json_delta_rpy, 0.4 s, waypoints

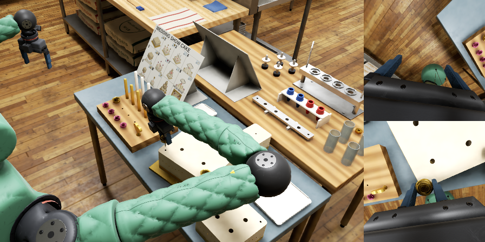R 649 -140 179, 19 -7 -98, -35 -94 0, 38. L 641 567 270, 0 0 -100, 26 -97 0, 110. Base. Camera -151 -743 1151, 63 41 -66, 56 -83 1

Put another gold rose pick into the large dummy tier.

{"right": {"position": {"x": -0.7, "y": 0.0, "z": -22.0}, "rotation": {"roll": 0.2, "pitch": 0.3, "yaw": 0.7}, "grip": 0.28}, "left": {"position": {"x": 0.0, "y": -0.6, "z": 0.4}, "rotation": {"roll": 0.0, "pitch": -0.1, "yaw": -0.5}}}
